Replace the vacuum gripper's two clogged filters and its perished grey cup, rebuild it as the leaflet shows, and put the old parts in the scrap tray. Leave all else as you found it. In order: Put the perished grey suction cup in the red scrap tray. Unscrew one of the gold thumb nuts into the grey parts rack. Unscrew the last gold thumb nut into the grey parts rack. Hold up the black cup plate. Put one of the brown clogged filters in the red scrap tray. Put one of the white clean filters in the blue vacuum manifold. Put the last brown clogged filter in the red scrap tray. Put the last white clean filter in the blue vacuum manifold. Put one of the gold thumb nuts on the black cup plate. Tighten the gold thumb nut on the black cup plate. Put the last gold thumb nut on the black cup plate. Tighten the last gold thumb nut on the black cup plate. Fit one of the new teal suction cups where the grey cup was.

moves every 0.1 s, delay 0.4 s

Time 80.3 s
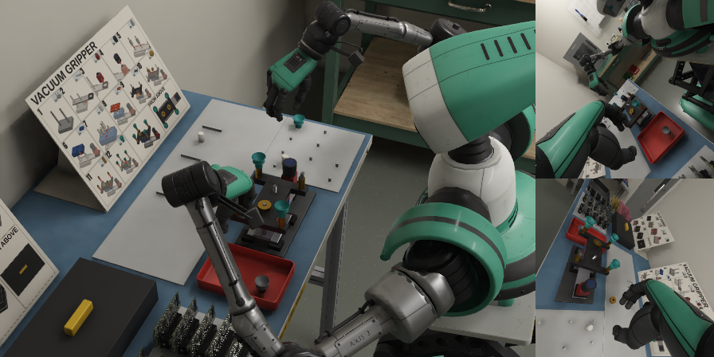C542 R516750587489598514423501436037t515521624i523573625m507573626r490540566l479539559e607736631 L491730486491598520443511419034t515477624i524429625m507429625r490460566l479461560e515745416

L513510540497513501500e490487528
L512512535496511501500e493489526
L511511530496508501500e495489523
L510510524496506501500e497491518
L508509518497505501500e498493515
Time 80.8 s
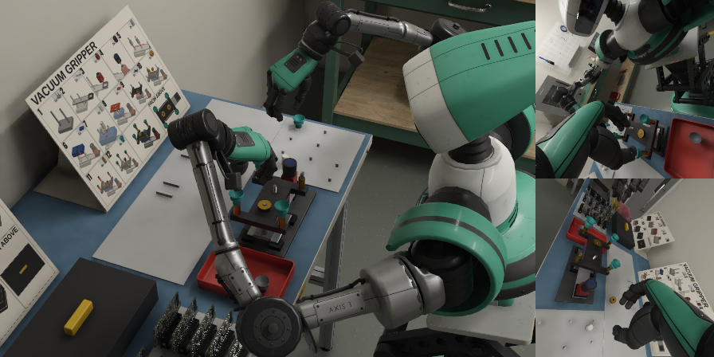C542 R516750587489598514423501436037t515521624i523573625m507573626r490540566l479539559e607736631 L498733512493597525412506452034t515477624i524429625m507429625r490460566l479461560e506738433

L506507513498503501500e499495510
L504505509499502501500e499496507
L501502504499501501500
hold
hold
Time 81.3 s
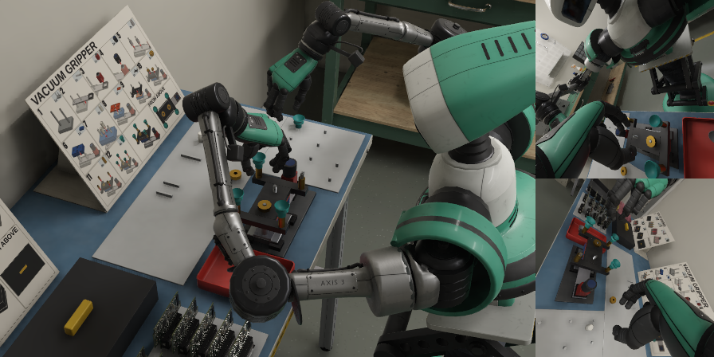C542 R516750587489598514423500436037t515521624i523573625m507573626r490540566l479539559e608735631 L503739527495598518406501466034t515477624i524429625m507429625r490460566l479461560e503732446

hold
hold
L501505500
L500513500
L499523499
L499530499
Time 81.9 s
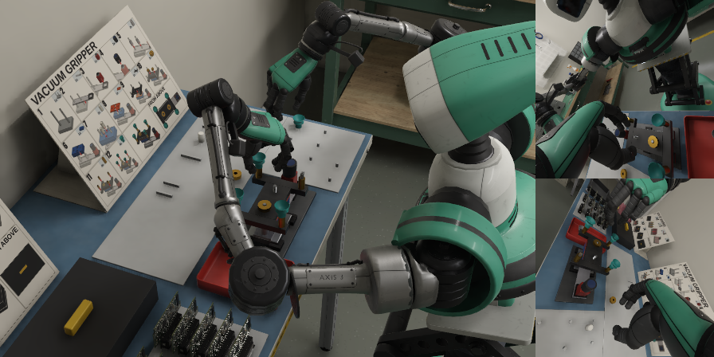C542 R516750587489598514423500436037t515521624i523573625m507573626r490540566l479539559e607736631 L504741530494599516405500468034t515477624i524429625m507429625r490460566l479461560e502731448

L500533500
L500532500501499500500
L500530500e502511492
L500526499t500499500
L500518499t500494499i500502500m500502500l500500499
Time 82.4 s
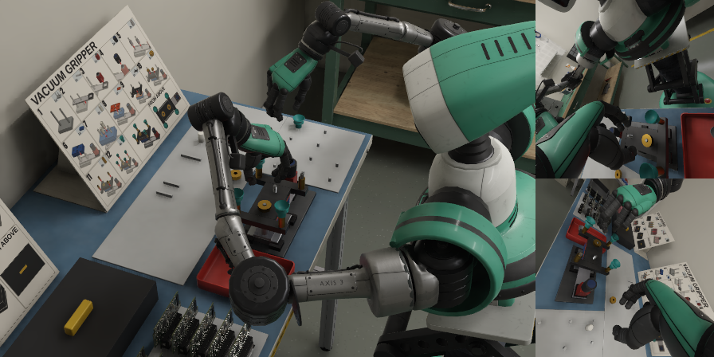C542 R516750587489598514423500436037t515521624i523573625m507573626r490540566l479539559e607736631 L504750530494599516405500468034t515477624i524429625m507429625r490460566l479461560e503736445

L500510500t500498500
L500505500t500496500i500504500m500505500
L500502500500499499500t500497500i500504500m500505500
L500500500500498499500t500496500i500504500m500505500
L501499500500494500500t500500499i500499500m499500500
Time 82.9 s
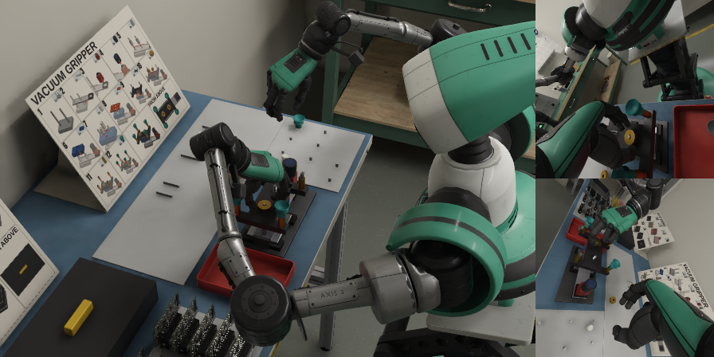C542 R516750587489598514423500436037t515521624i523573625m507573626r490540566l479539559e607736631 L504765530494598517406500467032t515476624i524429625m506429625r490460566l479461560e504742442

L502499500500475501500t501495499i500502500m500502499r500500499
L502500500499454500500t501489497i499504499m500504498r500500497l500500497
L503499499500445500500t501485496i499507498m500506497l501500497e512492459
L502499500500444500500t502486496m499507497r500500497
L502500501500445500500t503485496i499507498m499509497r500500497l501499498
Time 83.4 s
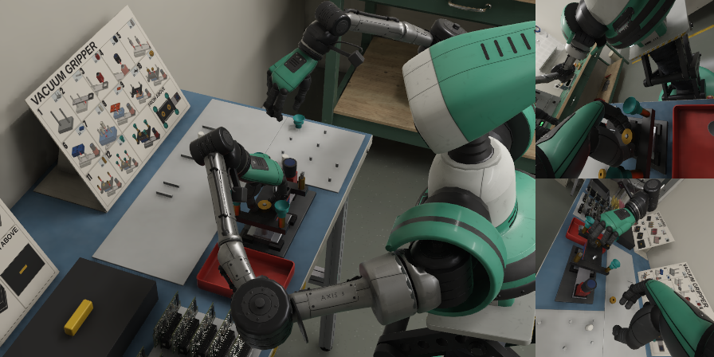C542 R516750587489598514423500436037t515521624i523573625m507573626r490540566l479539559e607736631 L504766530494598517407501463024t515473624i524434625m506434625r490460566l479461559e504743441

L502499502500447500500t503488497l500500498
L502499501501463500500t501494499i500503500m500503499r500500499l500500499
Lt499500500i500499500m501499500r500500502l500501501
L501499499500512500500t500501500i500498500m501498500r500500502l500500502
L500499498500536500500t501501500i500498500m500498500
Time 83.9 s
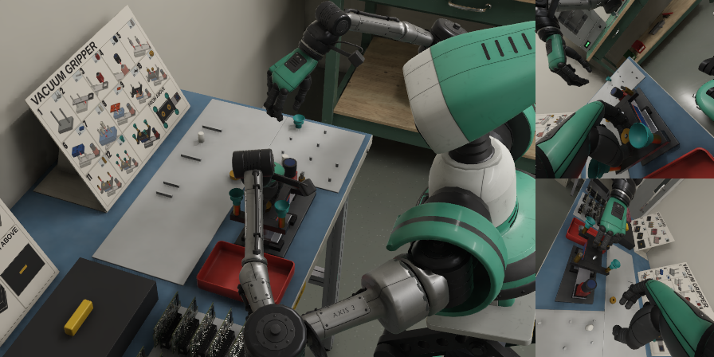C542 R516750587489598514423500436037t515521624i523573625m507573626r490540566l479539559e608735631 L504766530483599503476499403020t514470623i524435625m506434625r490460562l479461556e509739425

L498500498501550500500t501502500i500497500m500498500
L497500499501555500500i500498500e493508519
L498500500501557500500
L498499501501559500500
L499499501501549500500t501497500i500504500m500504500r500500504l500500503
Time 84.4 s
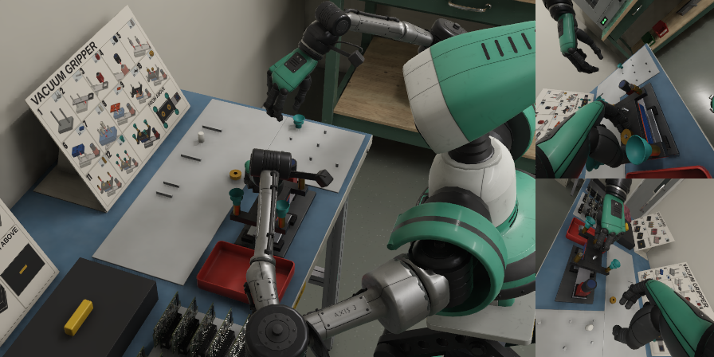C542 R516750587489598514423500436037t515521624i523573625m507573626r490540566l479539559e607736631 L504766529483599503483500401024t514472624i524434625m506432625r490460562l479461556e510739424

L500499500500525500500
L500499499499506500500i500504500m500505500
L500499499499499500500i499500500m500500499
L501500500499487500500t501491498i499503499m500502499r500500498l501500498e502496489
L502500500499465500500t502485496i499506498m500505498r500500497
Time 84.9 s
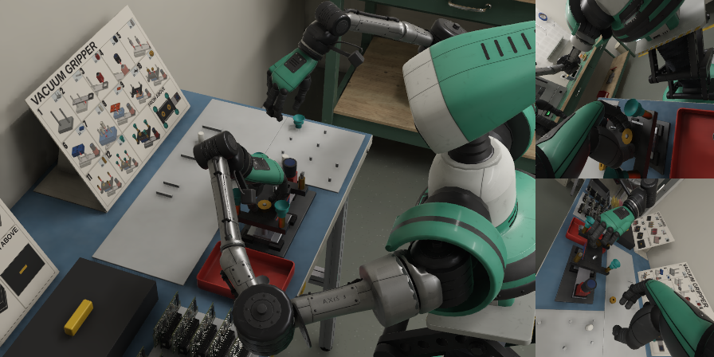C542 R516750587489598514423501436037t515521624i523573625m507573626r490540566l479539559e607736631 L504766530493598517408501461026t514473624i524433625m506432625r490460564l479461557e505743440

L502500499499449500500t502484495i499507498m500506498r500500497l501500497
L503500499500444500500t503484495i499508498m500506498r500500497
L503500500500444500500i499509498m500507498r500500497l500500498
L503500501500446500500t504486496r500500497l500500498e506486482
L503500501501452500500t503490497i499506498m500505498
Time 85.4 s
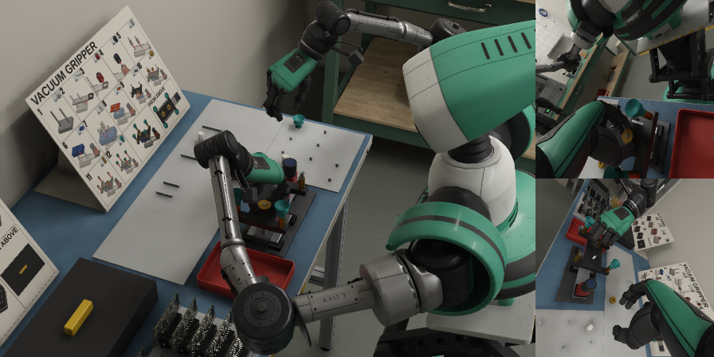C542 R516750587489598514423500436037t515521624i523573625m507573626r490540566l479539559e608735631 L503766530490599514417500444020t514470624i523435625m506435624r490460565l479461558e506742436

L502500501501472500500t501497499i500501499m500501499r500500501l500500501
L502500500500496500500t500500499i500499500m500499500
L501500499500523500500t500501500i500498500m500498500
L501500498500543500500t501501500i500497500m500498500
L499499498501552500500t500502500i500497500m500498500
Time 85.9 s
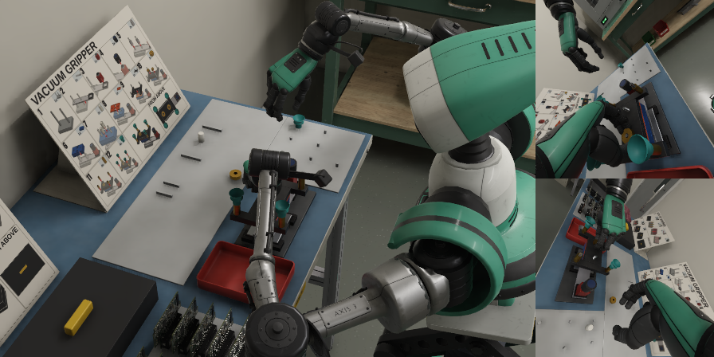C542 R516750587489598514423500436037t515521624i523573625m507573626r490540566l479539559e608735631 L504766530483599500500500400019t513470624i523435625m506436625r490460560l479461555e510737423

L498499499501556500500m500499500
L497499500501558500500t500501500i499500500
L498500500501557500500t502500501i500500501m500500501r500500504l500500504e487502544
L499500501500539500500t502497501i500504501m500504501
Li501504500
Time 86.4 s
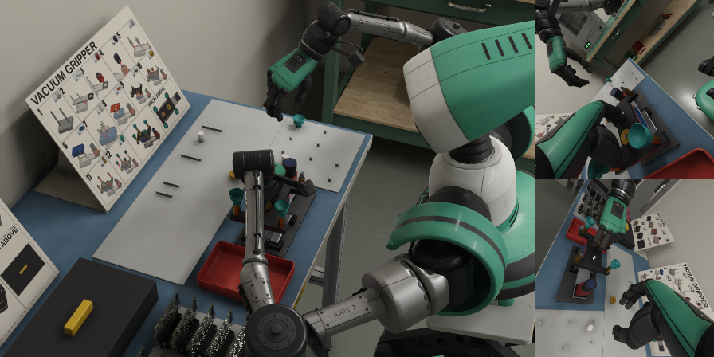C542 R516750587489598514423500436037t515521624i523573625m507573626r490540566l479539559e608735631 L504766529485599507457500410025t513472623i524431625m506432625r491460562l479461556e509739425

Lt501500500i500502500m500501500
L501500499500497501500t501495499i500502499m500501499r500499499l500500499
L501500499499479500500t501489497i499505499m500504498r500500497l500500497
L501500500499457500500t501485496i499506498m500506497l501500497
L502500500499445500500t502485495i499507498m500507497r500500497
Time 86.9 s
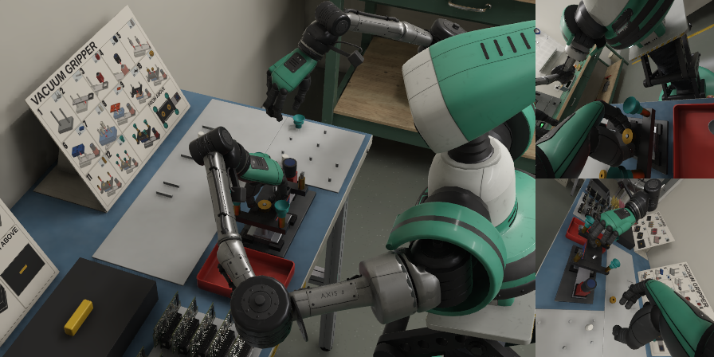C542 R516750587489598514423500436037t515521624i523573625m507573626r490540566l479539559e607736631 L504766530495598517406501466024t515472625i524433626m506434626r491460566l479461560e504741441

L503499500500443500500r500500497l501499498e512488464
L502500501500445500500l500500498
L502500501500446500500r500500497l500500498
L502499501501459500500t501493498i499503499m500504499r500500499
L501499500501481501500t500500501i500499500m500500501r500500501l500500501
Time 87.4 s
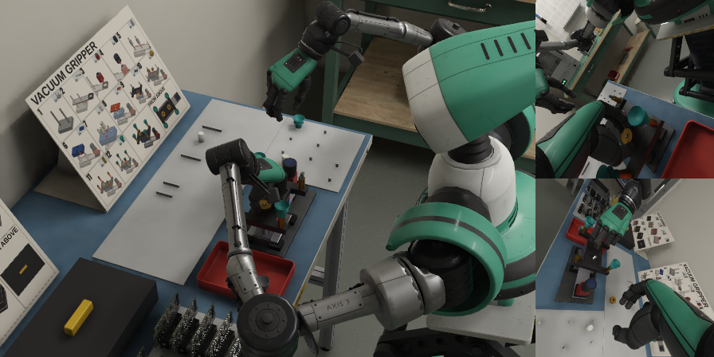C542 R516750587489598514423500436037t515521624i523573625m507573626r490540566l479539559e607736631 L504766530487599510436500423020t514470624i524435625m506435625r491460563l479461557e507741430

Lt500501500m500499500
Lt501501500i500498500m500498500
L501500500t501502499i500498500m500498499
Li500498500m500498500
Lt500502500m500499500
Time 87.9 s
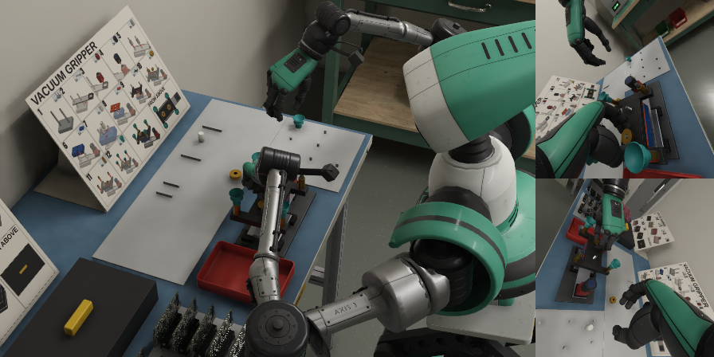C542 R516750587489598514423500436037t515521624i523573625m507573626r490540566l479539559e608735631 L504766530483599499508501400022t513471624i524434625m507434625r491460560l479460555e509736424

L500500499500512500500
L499500498500532500500
L498500498500547500500t500501500r500500501l500500501
L498499499501554499500t501501500r500500502l500500502
L497499500501557499500i500499500
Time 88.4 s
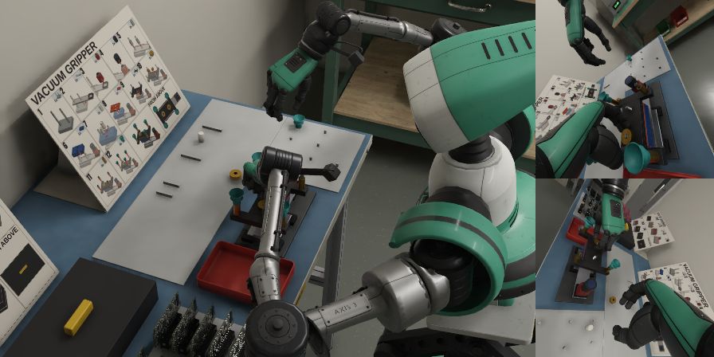C542 R516750587489598514423500436037t515521624i523573625m507573626r490540566l479539559e608735631 L504766530483598499508500400027t514473623i524431625m507431625r491460561l479460556e509736424

L497499500501558500500t501501501r500500502e487505539
L499500500501552500500t501498501i500503500m500504500r499500503l500501502
L500499500500530499500t500497500i500504500m500505500
Lt500495500i500504500m500505500
L500500499499499500500t500499500i500499500m499500500
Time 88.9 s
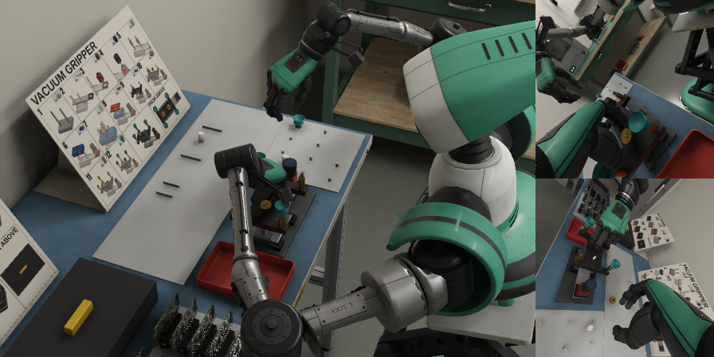C542 R516750587489598514423501436037t515521624i523573625m507573626r490540566l479539559e608735631 L504766529487598512432500427029t514475624i524431625m507431625r491460563l479460558e507740430

L500500499499491501500t501495499i499502499m500502499r500499499l501500499
L501500500499470500500t501490497i499504499m500504498r500500497l501499497
L502500500499451500500t502486496i499506498m500507497e511494459
L503500499500444500500t502486496i499507498r500500497l501500497
L503500500500444500500m499507497r500500497l501500498
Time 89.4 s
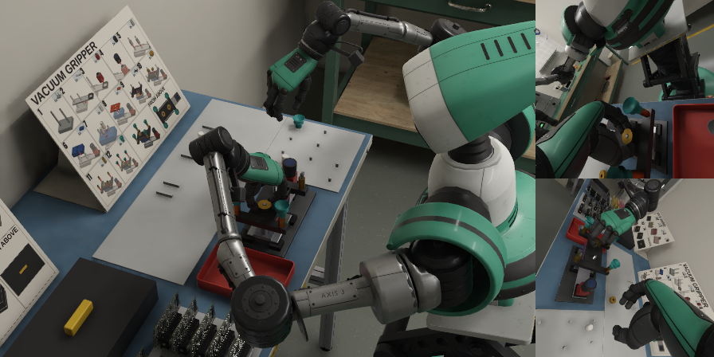C542 R516750587489598514423500436037t515521624i523573625m507573626r490540566l479539559e607736631 L504766530495598517406501466023t515472624i524433625m506434626r490460566l478461559e504741441

L503500501500446500500l500500498
L502500501500450500500t503489497i499506499m500506498r500500498l500500498
L502499501501467500500t501495499i500502500m500502500r500499500l501500500
L501499500501488500500t500501500i500499500m500499500r500500501l500500501
L501500499500515500500i500499500m500499500
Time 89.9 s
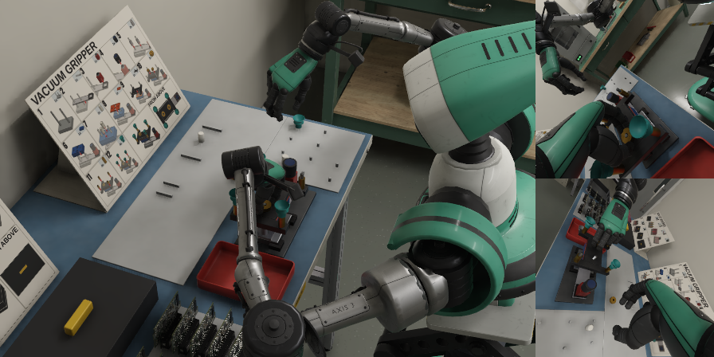C542 R516750587489598514423500436037t515521624i523573625m507573626r490540566l479539559e608735631 L504766530484599506461500408020t514469624i523434625m506435624r490460562l479461556e509738425

L500500499500538500500t500501500i500498500m500498500r500500501l500500501
L499500498501551500500t500502500i500498500m500498500e497507508
L498499499501555500500
L498499499501557501500
L498499500501559500500t500502500i500501500
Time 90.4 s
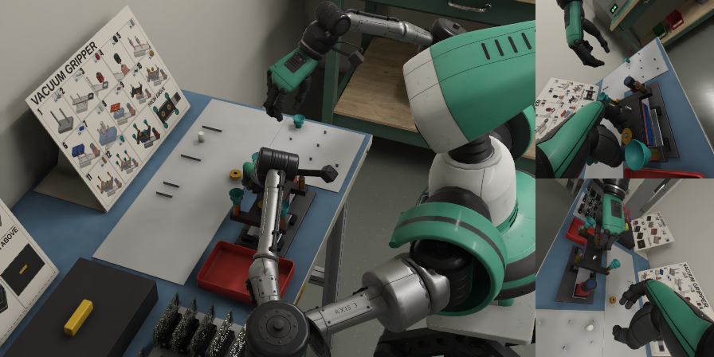C542 R516750587489598514423500436037t515521624i523573625m507573626r490540566l479539559e608735631 L504766530483599500498500400023t514471624i523433625m506434625r490460561l479460555e510736423

L498500500500546500500t502497500i500504500m501504500r500500504l500501504
L499500501500522500500e495498520
Li500504500m500504500l500500503
L500499499499499500500t500499500i500501500m500501500
L501500499499485500500t500492498i500503499m500503498r500499498l501499498
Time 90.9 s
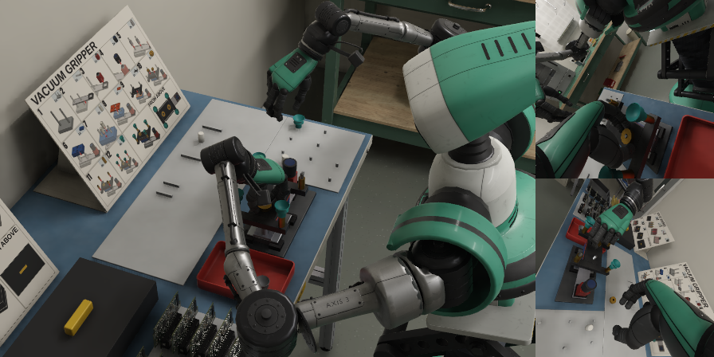C542 R516750587489598514423501436037t515521624i523573625m507573626r490540566l479539559e608735631 L504766529491598516414501449027t513473624i523431625m506432625r490460562l479460556e505740436

L501501500499462500500t501486496i499506498m500506497r500500497
L502500499499448500500t502485495m499507497r500500497l501500497
L502500499500444500500t502485496i499507499m499508498r500500497l500500498e513489461
L502500500500445501500i499507498r500500497l500500498
L502500501500447500500r500500497l500500498
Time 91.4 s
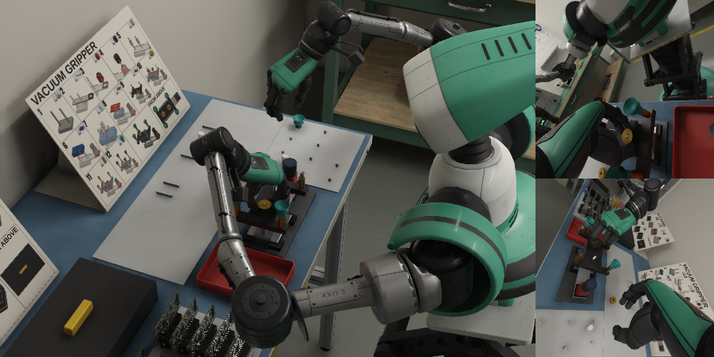C542 R516750587489598514423500436037t515521624i523573625m507573626r490540566l479539559e607736631 L504766530493598516409501458022t515471624i524434625m506434625r490460565l479461559e505740439

L501500501500453500500t502491498i499505499m500506498
L501500501501473500500t501497499i500501500m500502499r500500501l500500501
L501500500500497501500t500500499i500499500m500499500
L500500498500523500500t500500499i500498500m500498500
L499500498500543500500t500501500i500497500m500498500
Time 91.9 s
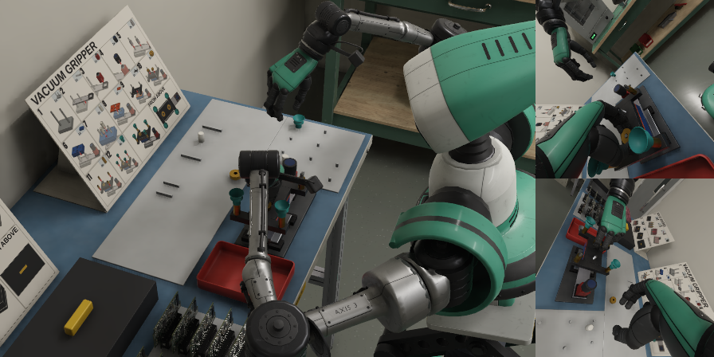C542 R516750587489598514423500436037t515521624i523573625m507573626r490540566l479539559e608735631 L504766530483599502485500401020t514469624i524435625m506434625r490460561l479460555e510735423

L498500499501552500500t500502500i500497500m500498500
L498499499501556500500t500502500m500498500
L498499500501558500500t500502500m500499500r500500501l500500501e487506536
L498499501501558500500t501501501i500501500m501502500r500500505l500501504
L499499501500540500500t501498501i500504500m501505500
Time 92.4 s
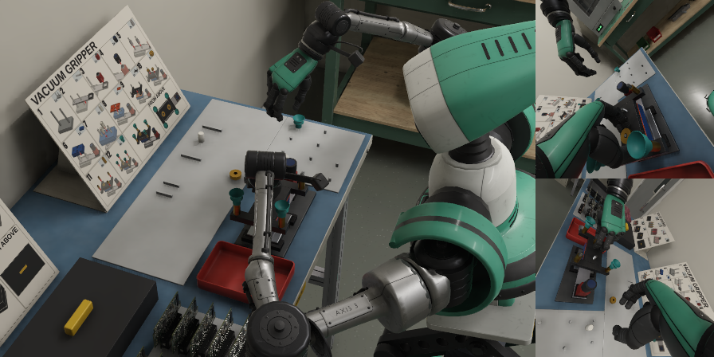C542 R516750587489598514423500436037t515521624i523573625m507573626r490540566l479539559e608735631 L504766529484599504476500403024t514471623i524432625m506432625r490460562l479460556e510736423

L500499500
Lt501497500i500504500m500504500
L500499499500497500500t501497499i500501500m500502499r500500499l501500499
L501500500500479500500t501491498i499503499m500504498r500500497l501499498
L501500500499457500500t502485496i499506498m500506497l501500497e509495464
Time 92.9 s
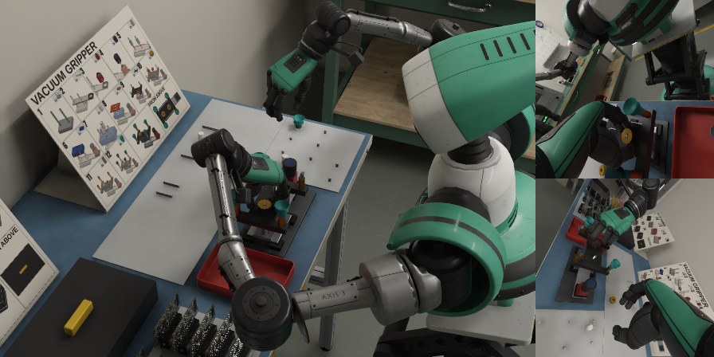C542 R516750587489598514423500436037t515521624i523573625m507573626r490540566l479539559e607736631 L503766530494598517407501464026t514473624i524432625m506433625r491460566l478461559e504740440

L502500499499445500500t502484495i499507498m499507497r500500497l501500497
L503500499500443500500r500500497
L503500500500446500500t503487496r500500497l500500497
L503500501500448500500r500500497
L502500501501458500500t502493498i499504499m500504499r500500499l500500499e502488495
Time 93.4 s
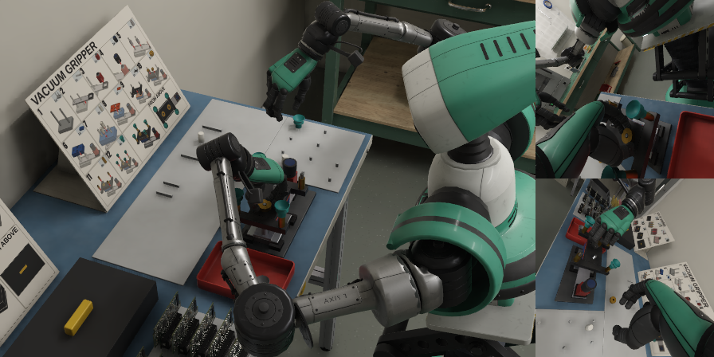C542 R516750587489598514423500436037t515521624i523573625m507573626r490540566l479539559e607736631 L503766530489599513421500438020t514470624i524434625m507435625r491460564l479461558e506739433

L502499500501479500500t500499500i500501500m500501500r500500502l500500502
Lt500501500i500499500m500499500r500500502
L501500500t500501500i500498500m500498500
Lt500502500i500498500m500498500
Li500498500m500498500
